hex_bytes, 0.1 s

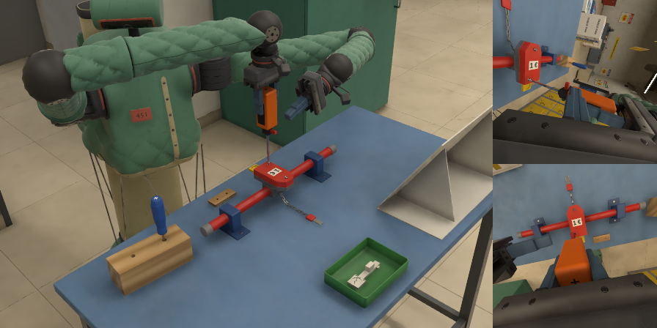R 21 685 1294, 0 100 0, -71 0 -70, 42. L 83 720 1305, -68 30 -67, -21 -95 -21, 0. Base. Camera 959, -3 56 83, 100 5 0

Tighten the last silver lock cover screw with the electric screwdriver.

804801816800800800B5D800800800800800800FFF800800800
